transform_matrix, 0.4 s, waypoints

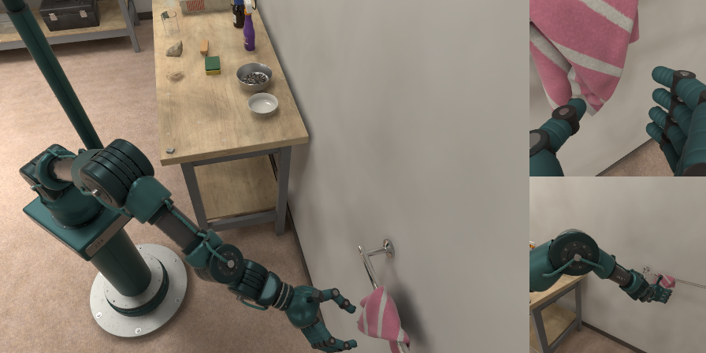R 916 81 948, 91 23 -34, 24 -97 0, 66, tips 0 -42 145, 35 40 147, 12 43 147, -12 41 147, -35 40 147. Camera 885 -207 1799, -33 51 -79, 84 54 0
matrix: 0.328 0.242 0.913 0.916 0.084 -0.970 0.227 0.081 0.941 0.002 -0.338 0.948; gripper: 0.066; thumb: 0.000 -0.042 0.145; index: 0.035 0.040 0.147; middle: 0.012 0.043 0.147; ring: -0.012 0.041 0.147; little: -0.035 0.040 0.147

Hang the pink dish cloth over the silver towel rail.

matrix: 0.328 0.242 0.913 0.869 0.084 -0.970 0.227 0.060 0.941 0.003 -0.339 0.980; gripper: 0.070; thumb: 0.000 -0.046 0.145; index: 0.035 0.043 0.146; middle: 0.012 0.044 0.147; ring: -0.012 0.043 0.146; little: -0.035 0.043 0.147
